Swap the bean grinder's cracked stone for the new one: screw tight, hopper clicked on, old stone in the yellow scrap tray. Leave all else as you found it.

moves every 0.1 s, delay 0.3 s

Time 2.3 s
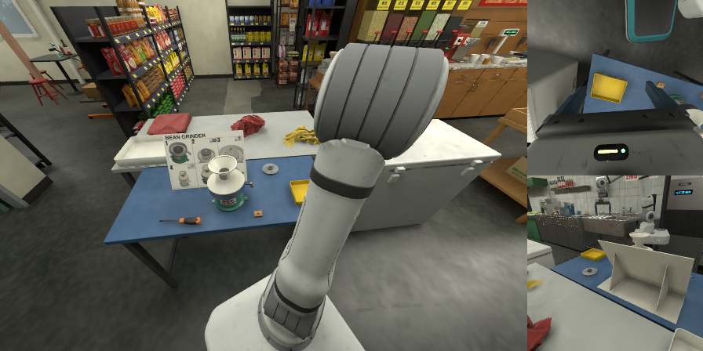C543 R567609377500600500412500452110e525519300

hold
R498502500500501501500
R494504500499503503500
R490507501499506505500
R488509501499508506500
R483511501498511508500
R478512502497513510500
R476513503496514511500
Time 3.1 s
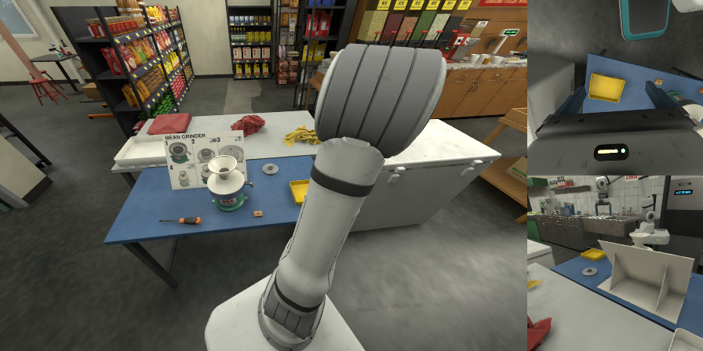C543 R564612377494600499409494458110e526519301

R476513503496514512500
R476512502495515512500
R475511502495515512500
R475510502494515511500
R475509502494514511500
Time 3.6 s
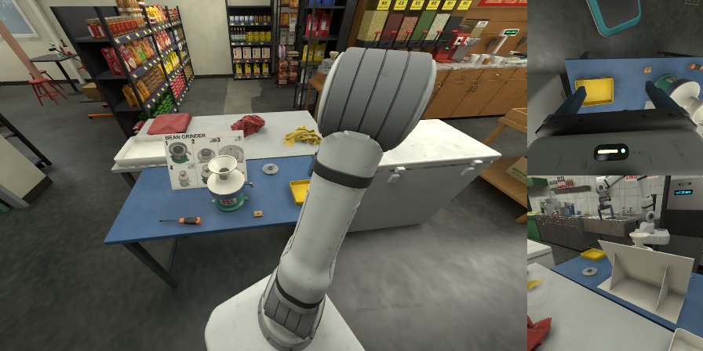C543 R553618378476597497405476480110e527520305

R477508502494514511500
R478508502494514511500
R479507503493514511500
R479506504492514511500
R479505504492514511500
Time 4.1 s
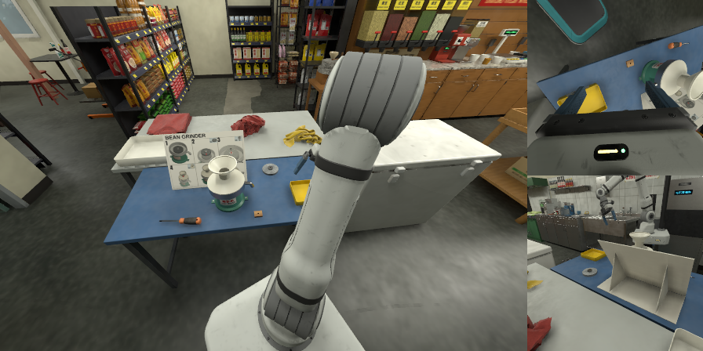C543 R541623380457590496410457508110e529522310

R479504503492514510500
R480503503491513510500
R480503504491513510500
R482503506491513511500
R482502505491513511500
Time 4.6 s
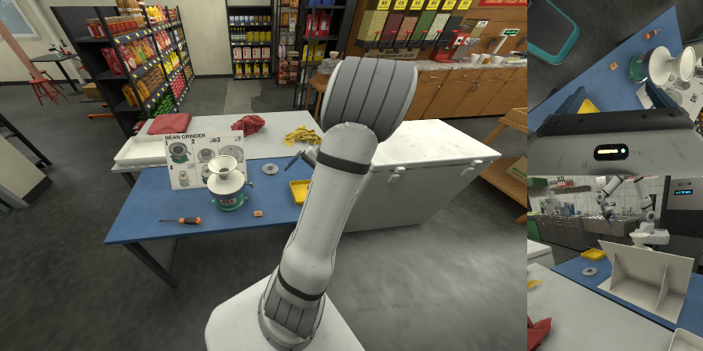C543 R529626382438579496427444539110e532524316

R483501506490513510500
R483501506490513510500
R483501506490512510500
R484500506489512511500
R485499507489512511500
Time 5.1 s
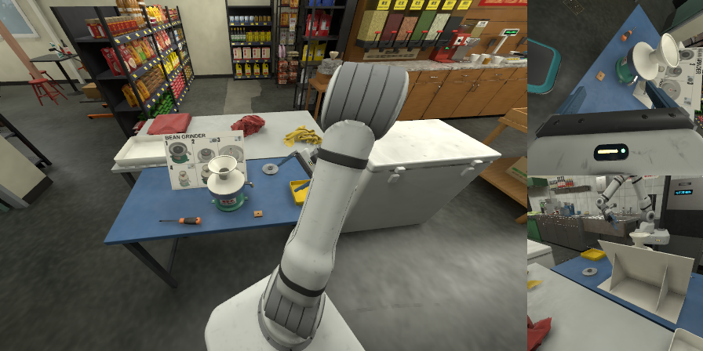C543 R521627384426567500447441561110e533526320

R486500507489512510500
R486500507489512510500
R487499508489511510500
R488499508489511510500
R488499508488511511500
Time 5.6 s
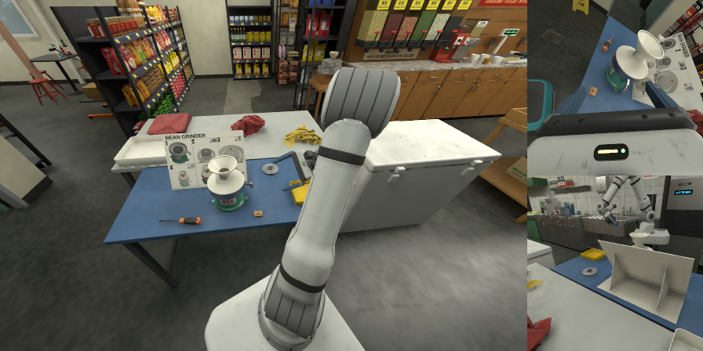C543 R513627388415553505473448581110e535529325

R489499507488511511500
R490499508488510511500
R492499509488510510500
R492499509488510510500
R493499509488510511500
